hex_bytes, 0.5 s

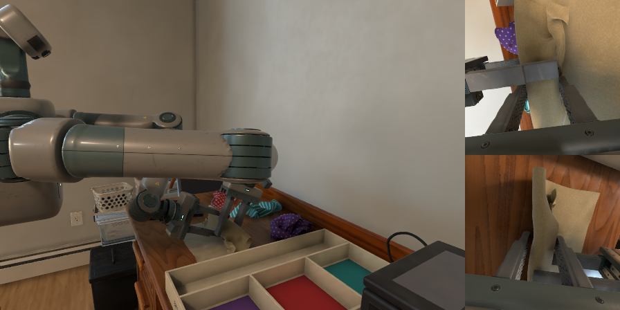R -15 394 781, -35 92 -20, -80 -40 -45, 43. L -30 380 813, 80 40 45, -35 91 -20, 54. Base. Camera 423, 0 18 98, 100 -2 0

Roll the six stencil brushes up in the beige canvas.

7FE7FD7FF7F97FB7FEB628008008008008008009A5800800800
